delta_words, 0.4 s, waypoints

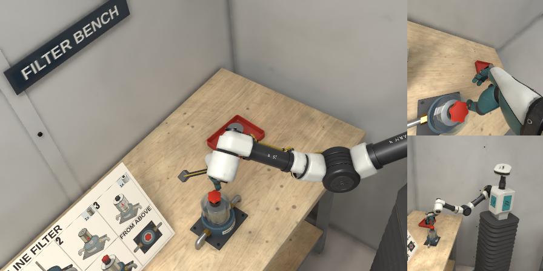R -93 1091 771, 0 100 0, -19 0 98, 47, tips 16 22 124, 24 84 125, 6 84 125, -10 40 66, -21 39 60. Base. Camera 1254, -9 75 65, 99 12 0

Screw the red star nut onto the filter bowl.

R left 7 down 3 near 27 tipaway 0 open 18t496482500i500500500m500501501r500500500l500500500 B500500500
